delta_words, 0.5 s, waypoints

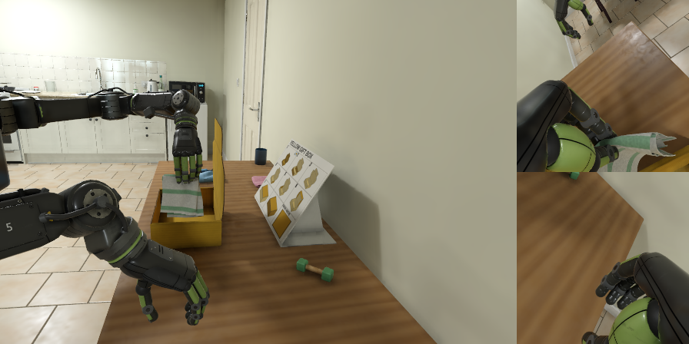R -122 371 421, 0 100 0, 95 0 31, 41, tips 15 19 124, 21 75 125, 4 75 126, -12 75 122, -28 78 110. L -200 284 827, 0 100 0, -21 1 98, 0, tips 15 -35 125, 21 -50 125, 4 -50 126, -12 -47 121, -27 -49 109. Base. Camera 511, 2 29 96, 100 -5 0

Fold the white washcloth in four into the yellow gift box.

R right 0 close 1t500500500i500500500m500500500l500500500 L left 27 down 5 away 123 tipaway 0 open 1t502483494i499508497m501504498r500500500l500499500 B500500500
